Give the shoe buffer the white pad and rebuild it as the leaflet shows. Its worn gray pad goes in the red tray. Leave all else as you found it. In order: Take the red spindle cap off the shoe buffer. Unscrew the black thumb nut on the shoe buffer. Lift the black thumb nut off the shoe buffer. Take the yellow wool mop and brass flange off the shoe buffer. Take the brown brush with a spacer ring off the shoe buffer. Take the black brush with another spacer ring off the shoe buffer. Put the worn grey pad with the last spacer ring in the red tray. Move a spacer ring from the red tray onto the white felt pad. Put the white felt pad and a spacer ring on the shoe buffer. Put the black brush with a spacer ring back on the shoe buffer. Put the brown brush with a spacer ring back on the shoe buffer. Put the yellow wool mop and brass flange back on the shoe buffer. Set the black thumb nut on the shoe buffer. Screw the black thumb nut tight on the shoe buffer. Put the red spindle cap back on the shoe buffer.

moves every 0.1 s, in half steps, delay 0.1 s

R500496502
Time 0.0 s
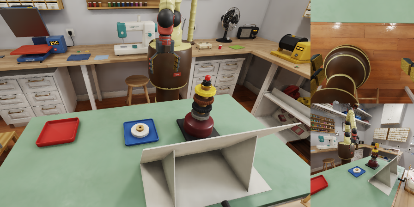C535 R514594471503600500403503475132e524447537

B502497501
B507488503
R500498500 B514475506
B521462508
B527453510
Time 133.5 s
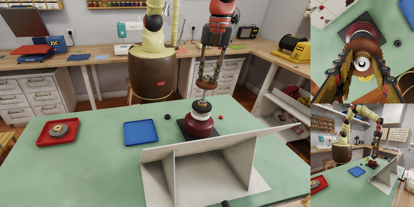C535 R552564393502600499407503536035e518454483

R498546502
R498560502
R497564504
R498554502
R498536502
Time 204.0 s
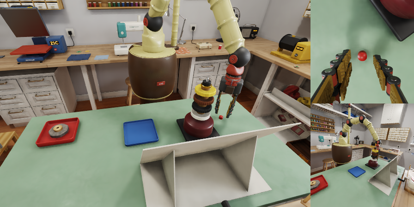C535 R588622414503600498410503544042e544479475

R498496502
hold
R498502502
R498512502
R495522503
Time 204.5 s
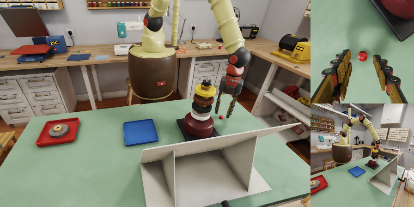C535 R588623414503600498410503544042e545479474

R495526503
R496522501500500500500
R498516502
R498506502
hold
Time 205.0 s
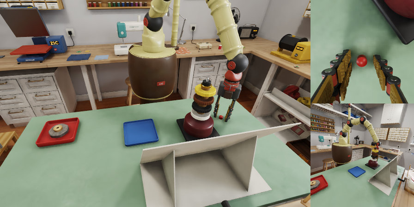C535 R588629414502600499410503544042e546483472

hold
R498496502500500500460
R498496502500500500460
R498496500500500500460
hold
R498496502500500500462
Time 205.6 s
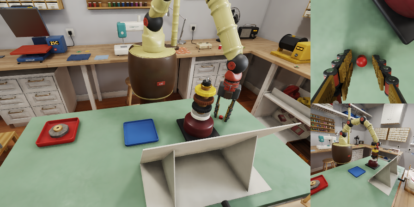C535 R588629414502600498410503544034e546483472

hold
hold
hold
hold
hold
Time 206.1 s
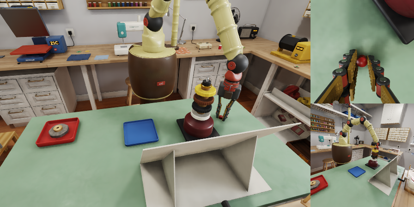C535 R588629414502600499410502544018e546483472

R498494502
R498486502
R498472502
R500452500
R500438502
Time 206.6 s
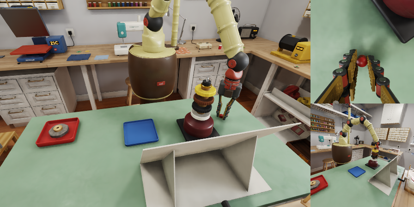C535 R588626414502600498410503544018e546482473

R500442502
R498456502
R498476500
hold
hold
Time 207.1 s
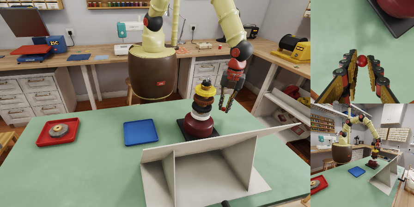C535 R588616414502600498410503544018e543475476

hold
hold
R492482499500496500500
R483464493500492500500
R470434484500486500500
R459410480500480500500
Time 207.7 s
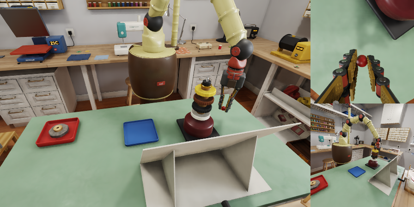C535 R587613414502600498409502542018e542473477

R453392479500476500500
R451388479500474500500
R456388476502474500500
R456390474502474502500
R457390470502472502500
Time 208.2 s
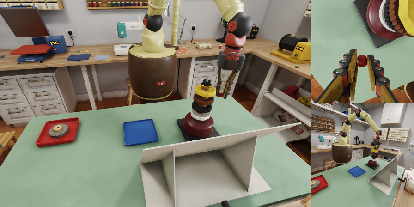C535 R576589409503600499403503523018e531461483

R454390471500472502500
R456386474500474500500
R455384478500476500500
R455388478500476500500
R452398475500474502500
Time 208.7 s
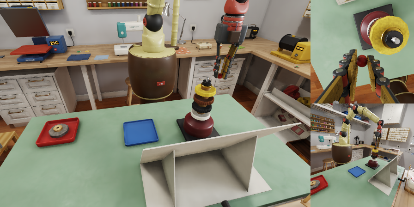C535 R566562402503600499400503500018e523451488

R452426471502470502500
R452462471502468502500
R460518476502470500500
R467556482500476500500
R477562490498484500500
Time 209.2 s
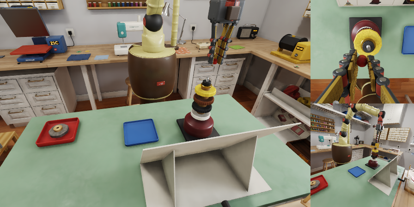C535 R554548395503600501403503475018e518450488

R487542494
R494518501
hold
R497496504500500500500
hold
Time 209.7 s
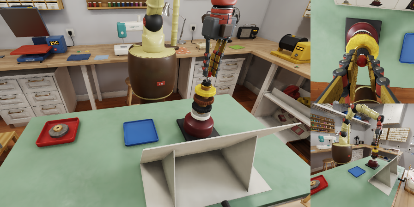C535 R551558394503600500405503468018e517452485

R498498500
R498502500
R498508502
R495514503
R495516503
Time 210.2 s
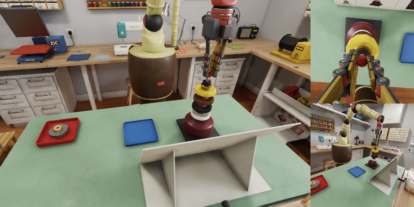C535 R551559393503600501405503468018e518453484

R496512501
hold
hold
hold
R498504502
R498512502
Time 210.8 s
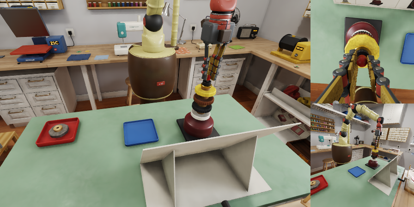C535 R551562394503600501405503468018e518453484

R498520502
R498526502
R498526500
hold
hold
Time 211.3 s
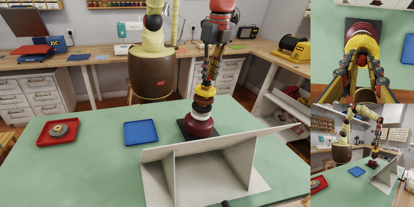C535 R551562394503600500405503468017e518454483

R498518500
R498510502
R498502502
R498496502
R498494502
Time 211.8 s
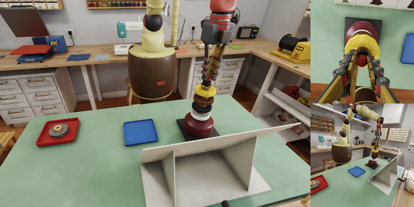C535 R551562394502600501405503468017e518454483

hold
hold
R498494500498500500540
R498496500500500500540
R498496500500500500540
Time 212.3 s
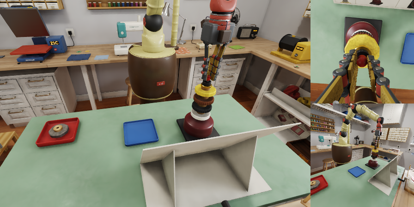C535 R551562394502600501405502468017e518453484

R498494500500500500540
R498484500498500500540
R497472504498500500540
R496456511500500500540
R492448523500500500540
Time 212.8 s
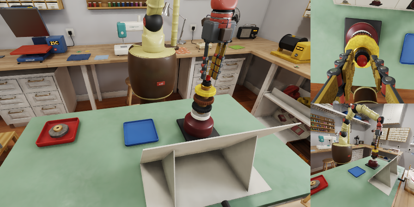C535 R551560393502600500405502468035e518453484

R483456546500500498540
R475470569500500498540
R468482588500500500540
R465484593500500500540
R465486589502500500540
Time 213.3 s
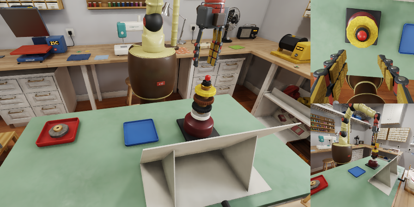C535 R547552406503600500405503468060e513444497

R467486579502500500540
R475490556502500500540
R483492538502500500540
R490496519504500501539
R495496507502500500500
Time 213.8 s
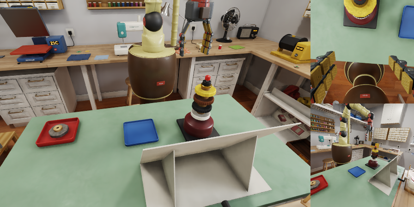C535 R541549423503600499405503468100e508438512

hold
hold
hold
hold
hold
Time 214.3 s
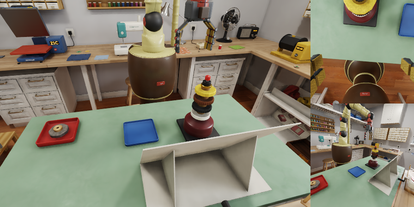C535 R540549424503600500405503468132e507438513

hold
hold
hold
hold
hold
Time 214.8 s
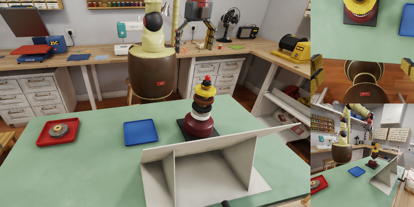C535 R540549424503600500405503468132e508438512

hold
hold
hold
hold
hold
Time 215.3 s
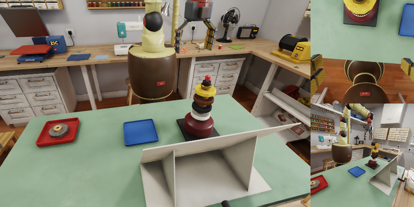C535 R540549424503600500405503468132e508438512

done
